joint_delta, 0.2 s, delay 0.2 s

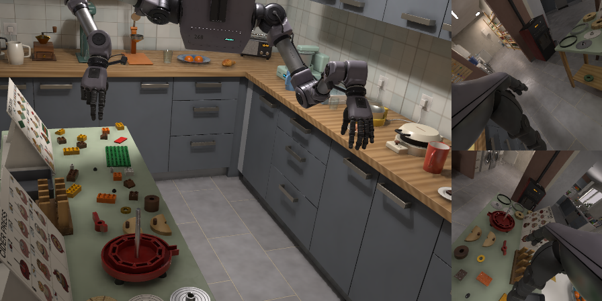R joints -38 115 124 28 -30 91, 487 -386 1179, 0 0 -100, 100 0 0, 96, tips 15 -12 123, 26 105 124, 5 106 125, -11 40 67, -27 37 60. L joints 31 27 97 27 -90 3, 593 425 1179, 0 0 -100, -100 0 0, 96, tips 15 12 123, 26 -105 124, 5 -106 125, -16 -106 122, -40 -102 103. Torso joints 794. Base. Camera 2002 -153 1730, -91 12 -40, 8 99 10

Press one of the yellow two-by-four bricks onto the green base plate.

R521447497499476519500t500500500r500500500l500500500 B500500500
